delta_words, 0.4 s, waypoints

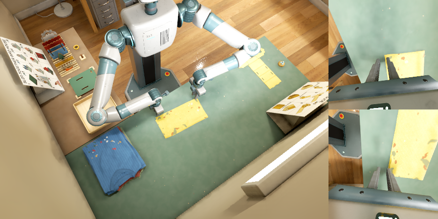R -40 1418 516, 2 100 -2, 47 -3 -88, 24. L 227 1419 642, 2 100 -3, 47 -3 -88, 24. Base. Camera 1452, 1 94 35, 100 -1 0

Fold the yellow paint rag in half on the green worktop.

R right 1 up 39 near 5 tipaway 2 cw 11 tipleft 1 open 3 L right 3 up 43 near 1 tipaway 2 cw 10 tipleft 1 open 2 B500500500
